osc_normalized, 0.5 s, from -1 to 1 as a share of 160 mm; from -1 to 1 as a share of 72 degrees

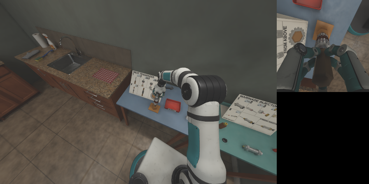R 550 352 260, 0 0 -100, -87 49 0, 23, tips 0 -21 145, 18 -6 144, 11 15 144, -12 15 144, -20 -5 145. Base. Camera 7 231 982, 52 33 -79, 54 -84 0

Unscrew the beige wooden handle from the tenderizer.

[0.004, 0.006, 0.008, 0.000, -0.002, 0.679, 0.89, 0.000, 0.000, 0.000, 0.000, 0.000, 0.000, -0.001, 0.006, 0.000, 0.000, 0.000, 0.000, 0.000, -0.008, -0.006, 0.000, 0.000, 0.000]
